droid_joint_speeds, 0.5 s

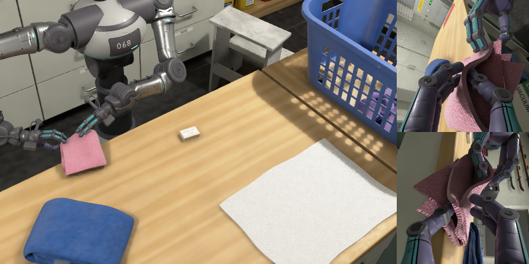R joints 24 102 104 105 -147 57 30, 260 -307 27, 64 76 -14, 9 11 99, 12, tips 0 -12 96, 8 12 97, -8 12 97. L joints 45 -10 109 86 -144 -29 31, 280 -258 57, 21 -96 -20, -47 8 -88, 1, tips 0 9 98, 8 -4 98, -8 -3 99. Torso joints 299. Camera 1234 -649 1076, -53 46 -71, 61 79 5

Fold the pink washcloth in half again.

[0.00, 0.00, 0.00, 0.00, 0.00, 0.00, 0.00, 1.00, 0.000, 0.017, 0.000, 0.000, -0.017, -0.001, 0.000, -0.019, 0.001, 0.00, 0.00, 0.00, 0.00, 0.00, 0.00, 0.00, 1.00, 0.000, 0.000, 0.000, 0.000, 0.000, 0.000, 0.000, 0.000, 0.000, 0.000]
